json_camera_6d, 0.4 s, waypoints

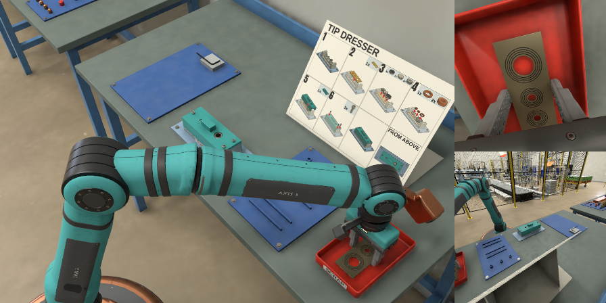R 320 230 1134, 7 69 72, -61 -55 57, 56. Camera 1018, -7 -69 -72
{"arm": {"position": [0.320, 0.230, 1.134], "rotation": [-0.790, 0.479, -0.382, -0.609, -0.547, 0.574], "gripper": 0.056}}

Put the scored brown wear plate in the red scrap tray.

{"arm": {"position": [0.320, 0.231, 1.134], "rotation": [-0.790, 0.484, -0.377, -0.609, -0.545, 0.576], "gripper": 0.070}}
